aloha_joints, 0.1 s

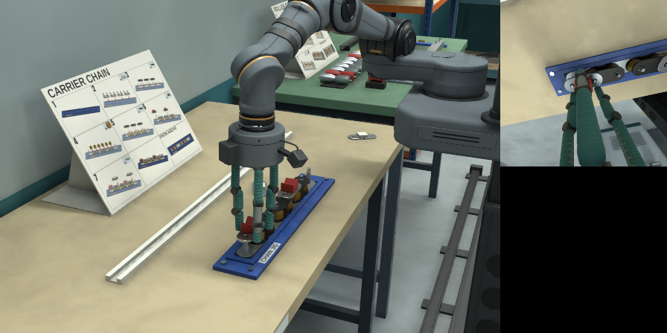R joints -5 -71 61 59 -20 70 27, 335 490 909, 1 1 -100, 49 -87 -1, 48. Torso joints 802. Base. Camera -81 1454 1471, 37 -84 -39, -91 -41 0
[-0.083, -1.245, 1.064, 1.022, -0.340, 1.226, 0.474, 0.38, 0.802, 0.000, 0.000, 0.000]

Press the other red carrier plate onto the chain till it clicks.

[-0.082, -1.245, 1.064, 1.022, -0.342, 1.225, 0.475, 0.51, 0.802, 0.000, 0.000, 0.000]
